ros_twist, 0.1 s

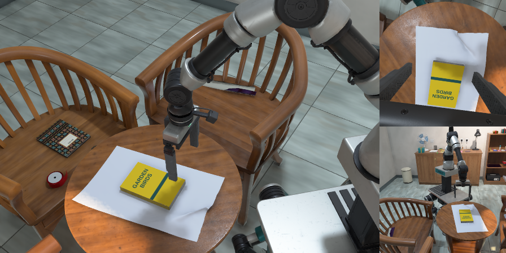R 491 -214 759, 0 0 -100, 60 80 0, 128. Camera 587 546 1680, -11 -69 -72, -98 19 -3

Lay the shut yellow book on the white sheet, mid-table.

finished: true
